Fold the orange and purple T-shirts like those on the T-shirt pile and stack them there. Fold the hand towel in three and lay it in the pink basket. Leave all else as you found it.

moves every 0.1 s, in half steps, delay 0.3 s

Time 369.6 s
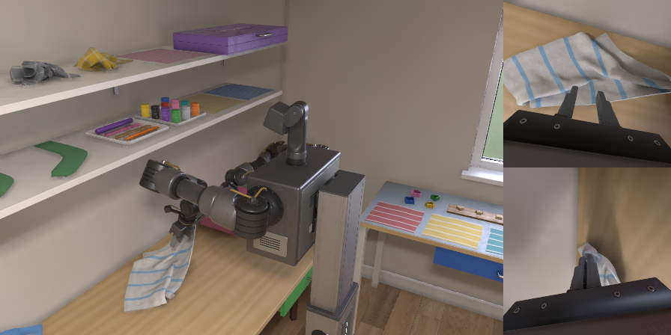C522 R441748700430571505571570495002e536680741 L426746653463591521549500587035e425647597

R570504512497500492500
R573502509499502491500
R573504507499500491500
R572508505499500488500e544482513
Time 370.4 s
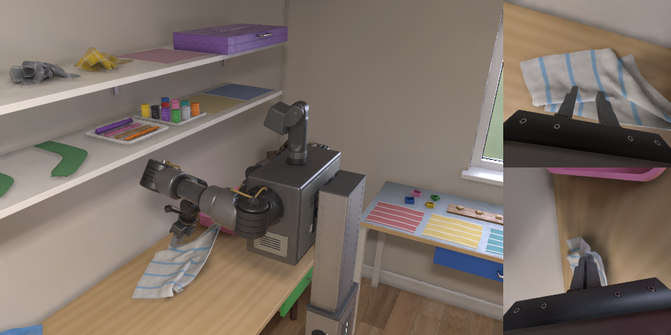C522 R472750704440580505579561494002e557675747 L426746653463591521549500587035e425647597

R561506503499500491500
R546504502499500491500
R526502501
hold
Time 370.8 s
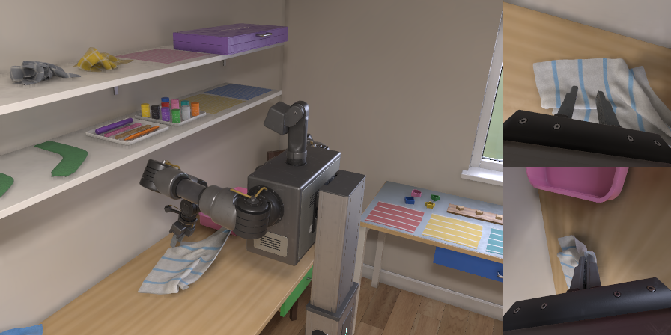C522 R485752705445583505583555493002e567673747 L426746653463591521549500587035e425647597

hold
hold
hold
L498502501502494496500
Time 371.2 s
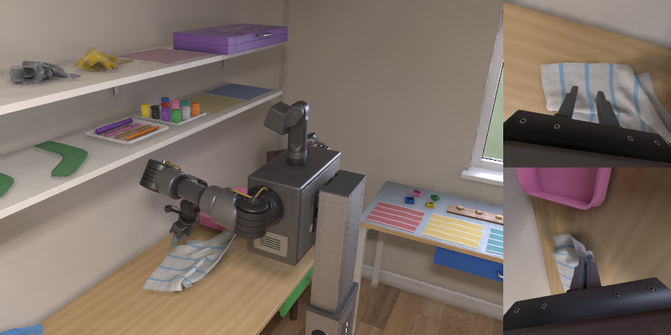C522 R490752706447585504585553493002e569672748 L426746653463591521549500587035e425647597

L497504502504486492503
L493506505506478488500
L494506509508474484500
L494506509510472483496
